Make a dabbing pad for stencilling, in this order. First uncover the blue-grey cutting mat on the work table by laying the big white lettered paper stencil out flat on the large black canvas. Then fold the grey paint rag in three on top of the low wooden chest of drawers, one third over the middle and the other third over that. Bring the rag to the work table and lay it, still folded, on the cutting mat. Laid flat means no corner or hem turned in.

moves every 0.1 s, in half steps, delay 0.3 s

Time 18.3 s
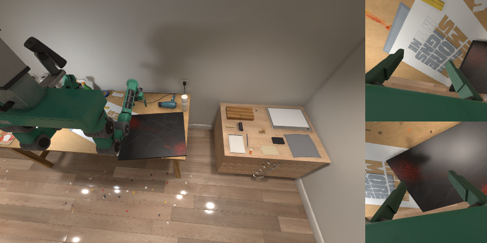C553 R397756492500600500600500492104e388714400 L271750501500600500600500491104e268709409

hold
B500501494
B500502480
B500503462
B500504448
B500505442
B499505446
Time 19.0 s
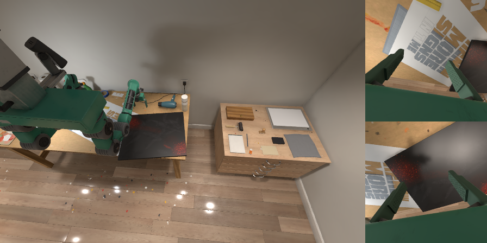C553 R401757489500600500599500488104e388714398 L275750503500600500599500488104e269709410

B499504458
B500502477
hold
hold
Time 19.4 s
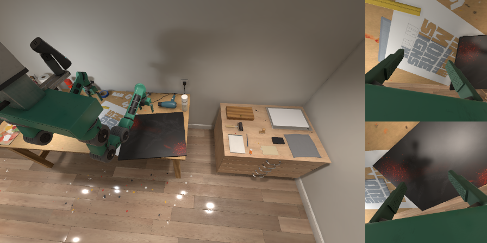C553 R416756476500600500596500472104e390714388 L294750509500600500596500472104e273708419

hold
hold
hold
hold
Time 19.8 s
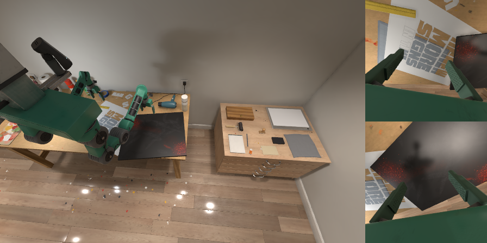C553 R418756474500600500595500470104e390714386 L297750510500600500595500470104e275708421

hold
R474498505500484500500 L483502512500512500496
R449496509500470500500 L467504525500524500492
R433496512500460500500 L457504532500532500500
R438498512500460500497 L459504531500532500489
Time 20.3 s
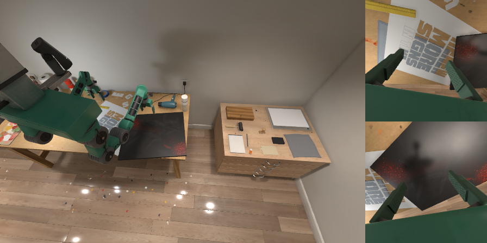C553 R418756474500600500596500470104e390714386 L297750510500600500595500469104e275709421

R439498511500460500500 L463506529500532500500
R439496511500460500496 L463506529500530500489
R441496510500460500500 L464504527500530500500
R443496510500462500500 L464504527502530499497
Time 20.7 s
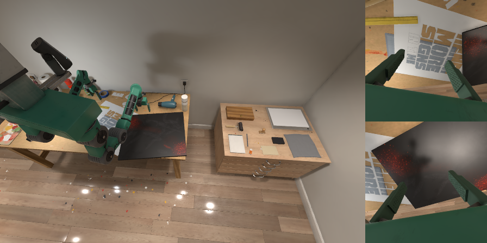C553 R406756476500600500600500497104e387714386 L289751516500600500587500450097e273707425

R443498510499462503500 L464506527503530501500
R443496510499460503500 L464504527501528502497
R446496511500460500500 L466504528500528500500
R448496510500462500497e487486506 L466504528500528500497e493496514
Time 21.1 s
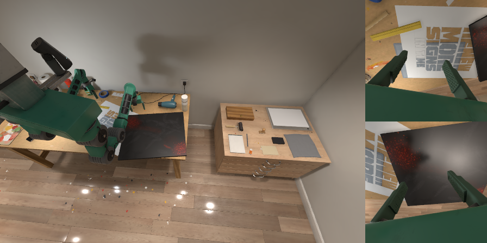C553 R394755478501600500597499524100e384713386 L282752522501600500574500433087e272705429

R446498511500462500500 L466506526500530500500
R448496510500460500500 L467504525500530500496
R446498511500460500500 L466504526500530500500
R448496510501462502500 L466502526502528499497
